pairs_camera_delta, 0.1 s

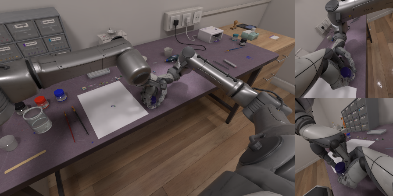R 19 19 650, -22 96 -19, -96 -19 20, 32, tips 14 24 134, 26 72 136, 6 74 135, -11 47 60. L 17 4 632, 0 74 68, -35 64 -69, 18, tips 15 -27 134, 16 -74 135, 7 -48 69, -11 -45 61. Camera 1227, 0 -73 -68

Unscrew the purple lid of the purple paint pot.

R: position x=+0 y=+1 z=+1 rotation rx=+0.0 ry=+0.1 rz=-0.1 grip=-15 thumb thumb_x=+1 thumb_y=+40 thumb_z=-15 index index_x=-3 index_y=-18 index_z=-6 middle middle_x=+0 middle_y=-21 middle_z=-9 ring ring_x=+0 ring_y=+0 ring_z=+0 | L: position x=+0 y=-1 z=+0 rotation rx=+0.2 ry=-7.3 rz=-6.8 grip=-15 thumb thumb_x=+0 thumb_y=-14 thumb_z=-3 index index_x=+2 index_y=+15 index_z=-4 middle middle_x=+0 middle_y=+0 middle_z=+0 ring ring_x=+0 ring_y=+0 ring_z=-1
